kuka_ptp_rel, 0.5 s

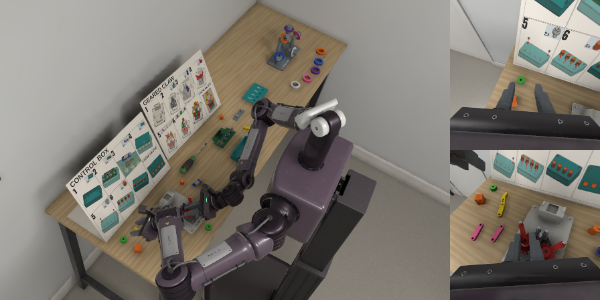R joints 55 25 -114 112 18 -66 -104, 394 75 71, 66 33 -67, 44 -90 -1, 14. L joints 81 63 -111 118 -37 -51 -44, 508 256 115, 63 12 -77, 18 -98 0, 36. Torso joints 791. Base. Camera 35 915 1674, 18 -58 -79, -88 -45 13

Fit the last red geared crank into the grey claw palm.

R: PTP_REL {A1 -0.03, A2 -0.58, A3 -0.89, A4 -1.18, A5 0.75, A6 0.63, A7 0.19}
R: GRIP(0.0)
